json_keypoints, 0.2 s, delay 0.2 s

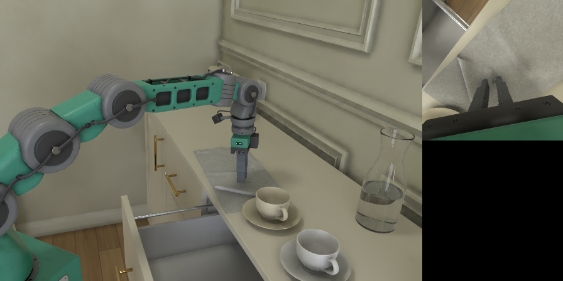R 653 -296 888, 2 -5 -100, 98 18 1, 18. Camera -287 -602 1418, 84 37 -39, 42 -91 4
{"arm": {"points": [650.3, -289.4, 1007.6, 633.9, -299.2, 887.6, 671.3, -292.3, 887.9]}}

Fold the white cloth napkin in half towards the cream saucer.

{"arm": {"points": [650.1, -289.5, 1008.5, 627.7, -300.4, 888.4, 677.2, -291.3, 888.9]}}
